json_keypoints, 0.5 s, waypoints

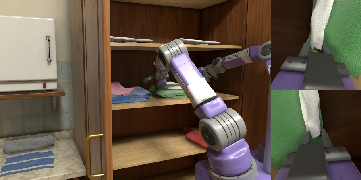R 677 -167 1155, 80 32 -50, 53 0 85, 38. L 677 50 1155, 77 -41 -49, -53 1 -85, 39. Camera -538 715 1299, 92 -38 -13, -38 -92 0
{"right": {"points": [581.2, -205.7, 1215.7, 661.8, -167.1, 1130.6, 692.7, -166.9, 1179.8]}, "left": {"points": [584.5, 98.4, 1213.6, 661.6, 49.9, 1130.0, 693.1, 49.6, 1180.3]}}

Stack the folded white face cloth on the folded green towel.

{"right": {"points": [560.3, -253.9, 1234.6, 642.1, -214.8, 1150.2, 673.4, -214.8, 1202.7]}, "left": {"points": [563.4, 146.4, 1232.3, 641.3, 97.6, 1148.8, 673.8, 97.5, 1203.3]}}
